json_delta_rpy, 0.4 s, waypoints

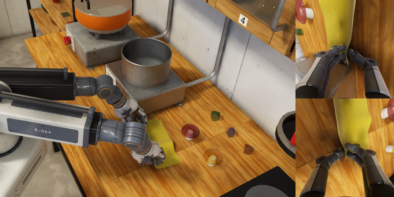R 225 -634 24, 40 -20 -89, 40 -84 37, 0, tips 0 -6 146, 12 9 147, -12 10 146. L 389 -542 23, 26 -50 -83, -44 70 -56, 0, tips 0 12 145, 12 -4 147, -12 -2 146. Camera -507 -753 967, 73 16 -66, 26 -96 6

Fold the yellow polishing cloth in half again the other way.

{"right": {"position": {"x": -3.4, "y": 5.0, "z": -1.2}, "rotation": {"roll": 1.5, "pitch": 1.0, "yaw": 0.5}, "thumb": {"thumb_x": 0.0, "thumb_y": 17.7, "thumb_z": -9.1}, "index": {"index_x": 0.0, "index_y": -13.4, "index_z": -6.1}, "middle": {"middle_x": 0.0, "middle_y": -12.8, "middle_z": -5.7}}, "left": {"position": {"x": -1.6, "y": 6.0, "z": -0.9}, "rotation": {"roll": 0.1, "pitch": 0.0, "yaw": 0.0}, "thumb": {"thumb_x": 0.0, "thumb_y": -15.9, "thumb_z": -7.8}, "index": {"index_x": 0.0, "index_y": 13.5, "index_z": -6.9}, "middle": {"middle_x": 0.0, "middle_y": 11.2, "middle_z": -5.7}}}
